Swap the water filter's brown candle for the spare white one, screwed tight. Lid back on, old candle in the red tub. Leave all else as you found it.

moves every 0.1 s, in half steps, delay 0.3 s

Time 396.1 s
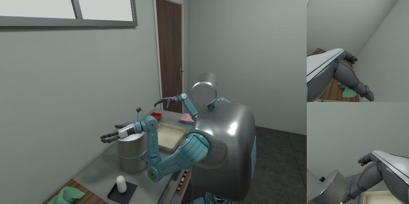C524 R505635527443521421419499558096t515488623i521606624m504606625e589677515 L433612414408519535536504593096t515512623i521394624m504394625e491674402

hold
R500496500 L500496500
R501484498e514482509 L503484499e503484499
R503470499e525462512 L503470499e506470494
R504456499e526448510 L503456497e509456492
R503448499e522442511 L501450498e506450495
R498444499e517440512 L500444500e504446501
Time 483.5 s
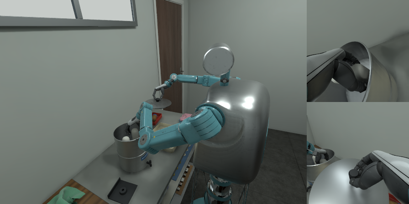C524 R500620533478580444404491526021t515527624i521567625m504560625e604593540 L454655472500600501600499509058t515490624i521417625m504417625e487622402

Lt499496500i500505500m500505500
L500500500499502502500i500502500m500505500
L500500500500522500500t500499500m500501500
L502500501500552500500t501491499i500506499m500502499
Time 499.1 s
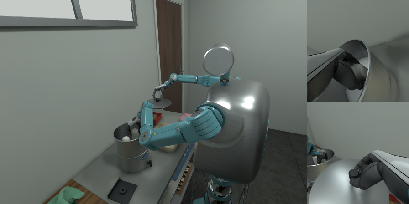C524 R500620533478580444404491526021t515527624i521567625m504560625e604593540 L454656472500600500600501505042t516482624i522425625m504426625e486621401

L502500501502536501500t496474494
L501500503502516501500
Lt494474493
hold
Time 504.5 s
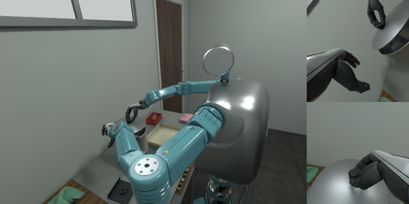C524 R450625463456583466429492570021t515527624i521567626m504560625e549591504 L430619408449584518540541418063t515492625i521414626m504414625e492579313

hold
hold
R500510500501500498500
R497522501502500494500
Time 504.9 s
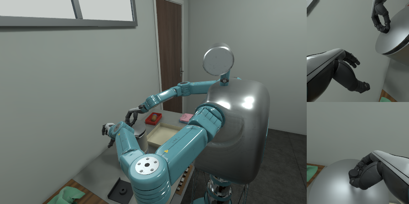C524 R449631463456583466430492571021t515527624i521567626m504560625e549592503 L430618408449584518540541418063t515492625i521414626m504414625e492579313

R498524499
R500516500
R502508501
hold
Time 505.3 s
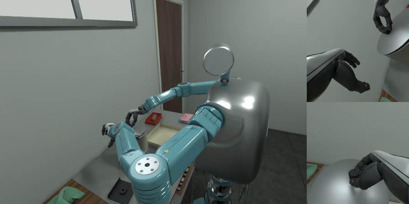C524 R449634463458584466430493571021t515527624i521567626m504560625e548593502 L430618408449584518540541418063t515492625i521414626m504414625e492579313

hold
R500500500t500507499i500495499m500497499
Rt500502500i500498500m500499500
R500498500t500499500i500501500m500501500
R500494500t500500499
R505480504t500500499m500501500
R512466508t500501500
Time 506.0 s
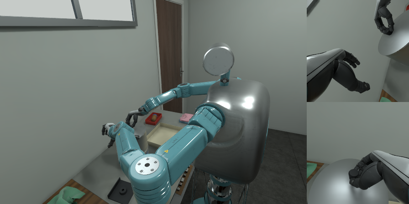C524 R449635463458584466430493571022t515527624i521568626m504560625e549594501 L430618408449584518540541418063t515492625i521414626m504414625e492579313

R520454517t500498500i500503500m500503500e512470529
R528452524t500492500i500508500m500513500
R544450535t500486500i500513500m500518500
R556452543t500483500i500516499m500520500
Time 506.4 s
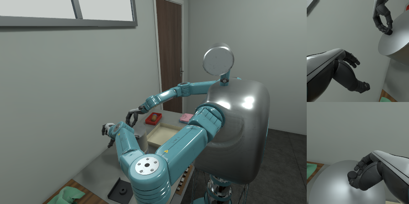C524 R450631463458584466430493571024t515526624i521569626m504561625e549593503 L430618408449584518540541418063t515492625i521414626m504414625e492579313

R550458541t500481500i500517499m500519500
R536470530t500485500i500514500m500516500
R519484514i500508500
hold
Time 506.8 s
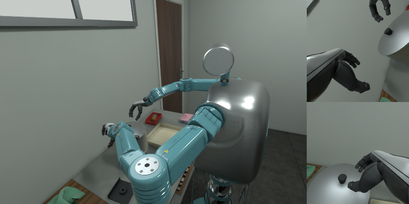C524 R459621470457584467430493571050t515514624i521581626m504578625e555587513 L430618408449584518540541418063t515492625i521414626m504414625e492579313

R500500500
hold
hold
hold
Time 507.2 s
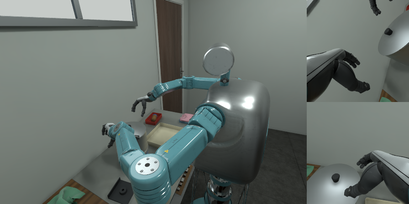C524 R464617474458584466430493571079t515499624i521594625m504594625e559585518 L430618408449584518540541418063t515492625i521414626m504414625e492579313

hold
hold
hold
hold
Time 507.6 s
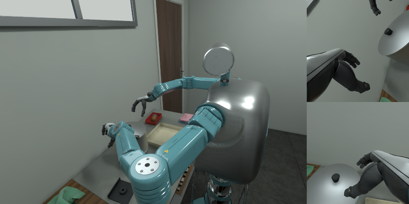C524 R464617474458584466430493571080t515499624i521594625m504594625e559585518 L430618408449584518540541418063t515492625i521414626m504414625e492579313

hold
hold
hold
hold
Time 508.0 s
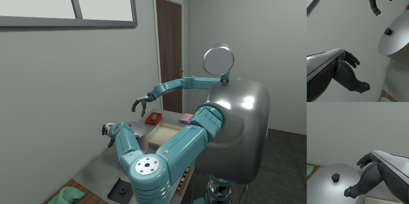C524 R464617474458584466430493571080t515499624i521594625m504594625e559585518 L430618408449584518540541418063t515492625i521414626m504414625e492579313

done
